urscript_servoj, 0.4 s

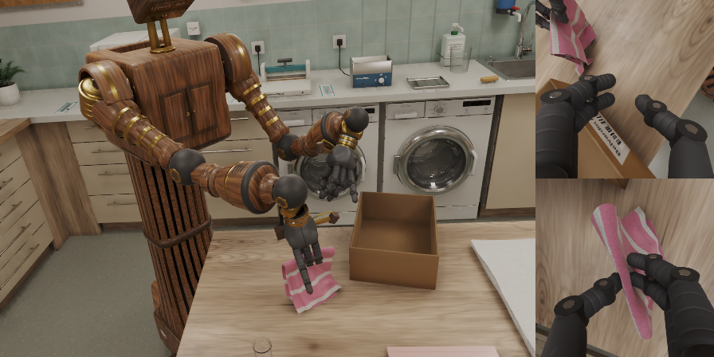R joints 60 -11 39 10 -103 42, 703 -49 126, -11 26 -96, 86 -46 -22, 1, tips 0 -8 144, 23 12 147, 0 10 146, -23 104 128. L joints 31 10 94 53 -112 3, 590 153 175, 7 -63 -77, -94 23 -27, 22, tips 0 21 145, 23 -19 146, 0 -19 147, -23 -103 129. Torso joints 821. Camera 1355 -665 827, -69 55 -47, 65 75 -9
servoj([1.0483, -0.1995, 0.6810, 0.1804, -1.7952, 0.7261]) # right
rq_move(254) # right
set_thumb([0.000, -0.008, 0.144]) # right
set_index([0.023, 0.012, 0.147]) # right
set_middle([0.000, 0.010, 0.146]) # right
set_ring([-0.023, 0.104, 0.128]) # right
servoj([0.5350, 0.1736, 1.6467, 0.9286, -1.9627, 0.0563]) # left
rq_move(211) # left
set_thumb([0.000, 0.021, 0.145]) # left
set_index([0.023, -0.019, 0.146]) # left
set_middle([0.000, -0.019, 0.147]) # left
set_ring([-0.023, -0.103, 0.129]) # left
set_torso([0.821])

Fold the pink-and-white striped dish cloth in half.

servoj([1.1416, -0.1286, 0.6144, 0.2244, -1.7768, 0.8852]) # right
rq_move(255) # right
set_thumb([0.000, -0.004, 0.143]) # right
set_index([0.023, 0.011, 0.147]) # right
set_middle([0.000, 0.003, 0.144]) # right
set_ring([-0.023, 0.103, 0.129]) # right
rq_move(210) # left
set_index([0.023, -0.019, 0.147]) # left
set_ring([-0.023, -0.102, 0.129]) # left
